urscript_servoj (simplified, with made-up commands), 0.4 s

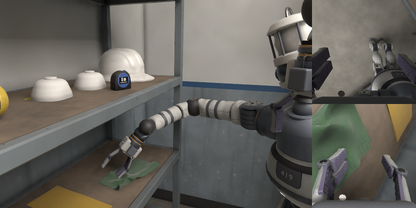R joints 97 75 89 91 -114 -40 -58, 546 -463 792, 67 -5 -74, 74 -6 68, 72. L joints 170 38 66 85 -44 -112 46, 339 221 1135, 0 0 -100, 0 -100 0, 120. Torso joints 404. Camera 749 501 1309, -38 -90 -23, -92 39 0
right: servoj([1.6863, 1.3141, 1.5586, 1.5827, -1.9934, -0.7001, -1.0188])
right: rq_move(103)
left: servoj([2.9607, 0.6679, 1.1590, 1.4864, -0.7727, -1.9501, 0.7992])
left: rq_move(0)
set_torso([0.404])

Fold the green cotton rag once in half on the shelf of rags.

right: servoj([1.7440, 1.3338, 1.5757, 1.6220, -1.9985, -0.7849, -0.9748])
